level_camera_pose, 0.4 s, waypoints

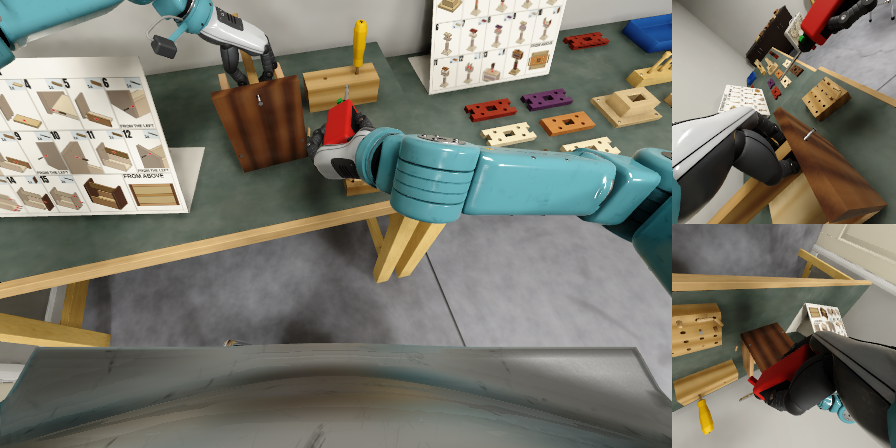R 13 327 339, 4 23 97, -86 51 -9, 35, tips 16 22 124, 22 72 125, 5 73 125. L -154 374 501, -3 100 8, -96 0 -30, 11, tips 15 -31 124, 22 -58 125, 2 -57 125. Base. Head 0 62. Camera 1365, 0 88 47, 100 0 0
R503582335504523597414551491035t500500500i500500500m500500500 L462593375497600508404500470011t500500500i500500500m500500500 B500500500 E500500

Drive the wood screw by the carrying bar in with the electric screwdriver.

R499584331490513599424563484021t503537487i499474492m500487496 L462593375497600508404500470000t506455474i498526486m503518489
